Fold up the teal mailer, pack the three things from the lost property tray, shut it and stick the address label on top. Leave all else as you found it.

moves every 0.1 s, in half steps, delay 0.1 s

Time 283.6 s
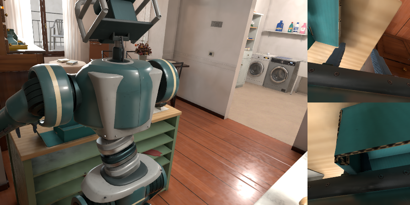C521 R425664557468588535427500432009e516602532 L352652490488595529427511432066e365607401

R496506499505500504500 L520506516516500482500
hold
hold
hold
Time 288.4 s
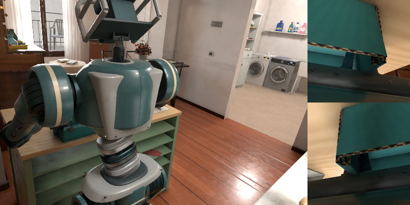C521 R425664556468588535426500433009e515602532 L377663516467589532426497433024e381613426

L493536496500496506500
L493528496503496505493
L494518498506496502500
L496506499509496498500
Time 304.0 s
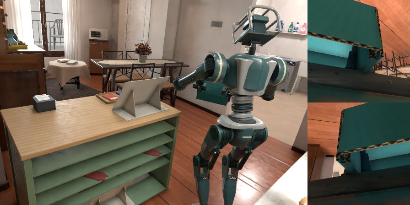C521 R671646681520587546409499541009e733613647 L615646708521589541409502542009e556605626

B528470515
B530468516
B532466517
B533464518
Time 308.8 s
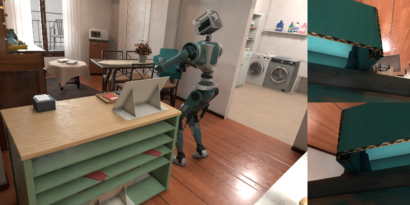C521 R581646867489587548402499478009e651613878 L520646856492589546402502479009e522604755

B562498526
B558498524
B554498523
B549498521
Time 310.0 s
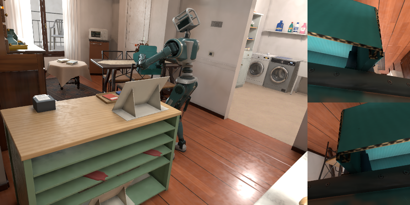C521 R525647893481587546407499463009e593613914 L467646872485589544407502464009e485604773

hold
hold
hold
hold
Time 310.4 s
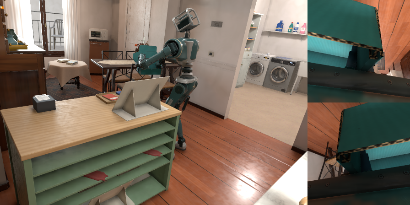C521 R525646893481587546407499463009e593613914 L467646872485589544407502464009e485604773

hold
R489500503500492500500 L495500488500490500500
R475500505500484500500 L490500476500482500500
R467500507500476500500 L488498463500476500500
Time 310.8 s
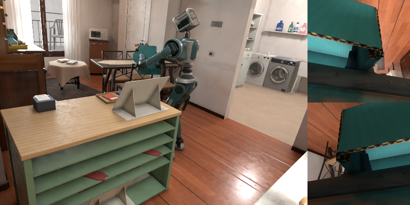C521 R524646894480587545408499461009e592612915 L467646871484589543408502462009e485605773

R460500507500472500500 L488500455500472500500
R454500507500468500500 L490500451500468500500
R448500507500466500500 L490500451500464500500
R445500509500464500500 L490500449500464500500
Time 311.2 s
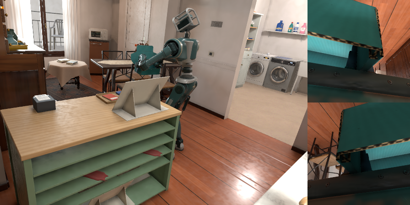C521 R516647895472587541417499444009e591609917 L464646862476589540417502445009e486606766

R444498506500464500500 L492500452500464500500
R444498504500466500500 L493500454500466500500
R447498503500470500500 L493500460500468500500
R454500501500474500500e480484504 L496502465500474500500
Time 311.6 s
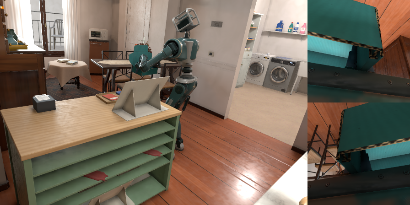C521 R505646897463587532434499425009e588606919 L462646852467589532433502426009e487608760

R465500500500480500500e484486506 L500502473500478500500
R479500500500488500500 L500500485
hold
L498498499500498500500
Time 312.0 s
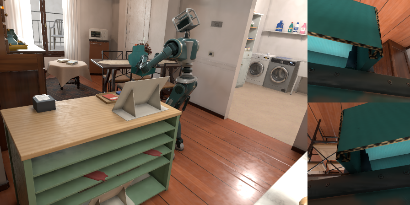C521 R497647897458587526446499416009e584604919 L462646846463589527445502417009e489610757

L500500500
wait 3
B501499502
B504497506
B508495514
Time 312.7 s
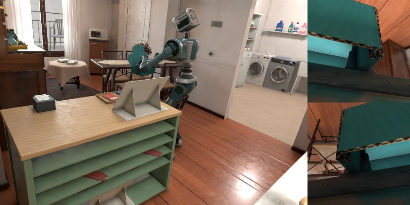C521 R497646897458587526446499416009e584604919 L462646846462589527445502416009e489610757

B513492522
R500500500 B517489529
B522486536
B526484543
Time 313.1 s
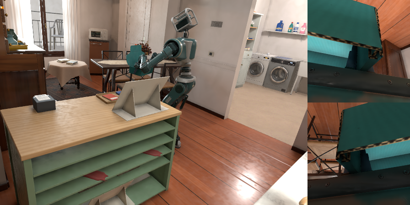C521 R488646897457587523452499412009e575604924 L456646843461589525451502413009e489610757

B530481550
B534479556
B538478561
B541476566
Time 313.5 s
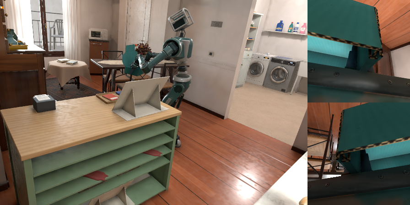C521 R468646894454587516466499406009e552604934 L445646836457589518465502406009e490610756

B544475571
B547473576
B549472580
B550471582
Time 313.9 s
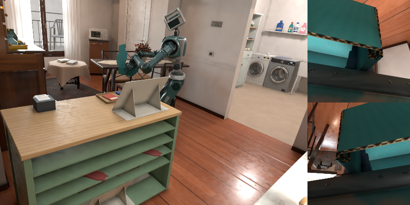C521 R441646886451587506486499401009e516604942 L431646824455589509485502401009e492610755

B552471584
B553470586
B554470587
B554470587
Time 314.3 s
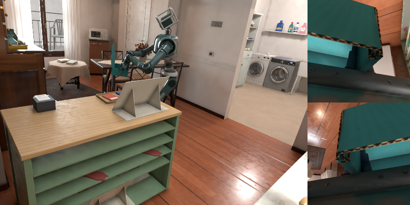C521 R413647868451587494511499401009e472604942 L418646807454589497510502401009e494610755

B554470587
B553470586
B552470584
B551471582
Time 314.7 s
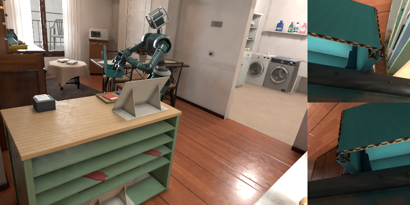C521 R389647844454587482536499407009e428604930 L410646786456589486535502406009e497610755

B549472579
B546474575
B543475571
B540476566
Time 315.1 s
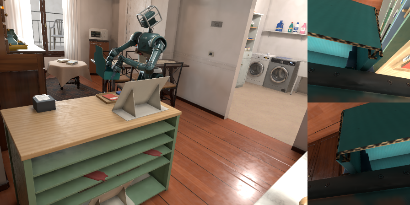C521 R374647818460587472556499417009e392604910 L407646766460589476555502417009e499610755

B537478561
B534480555
B530482549
B525484542
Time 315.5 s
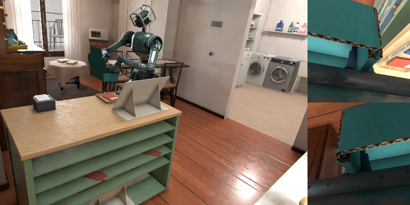C521 R366647796465587466569499428009e367604889 L408646751465589470569502427009e500610756

B521486536
B517489529
B513492521
B508495513
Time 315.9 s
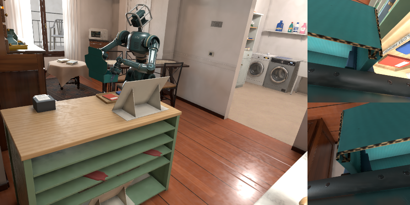C521 R364647784469587462576499435009e354604874 L410646742468589467576502435009e501610757

B503498506
B501499503
B503497503
B506494506
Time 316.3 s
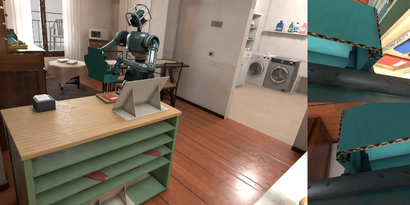C521 R364646781469587462577499437009e352604870 L411646741469589466577503436009e501610757

B508491509
B510489512
B512487515
B515485518
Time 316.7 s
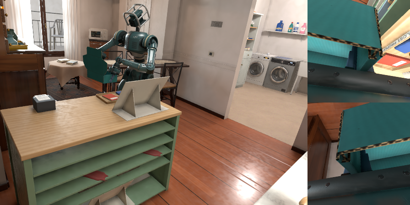C521 R361646778470587461579499439009e347604867 L409646739470589465579503438009e500610757

B517483520
B520480523
B522478526
B523476528
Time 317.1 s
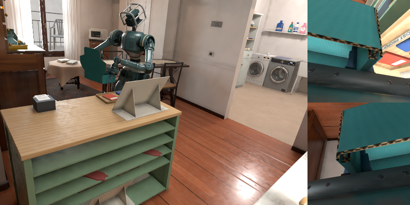C521 R356646771473587459583499444009e337604860 L406646734472589463582503443009e496610759

B525475530
B527473532
B529471534
B531469536
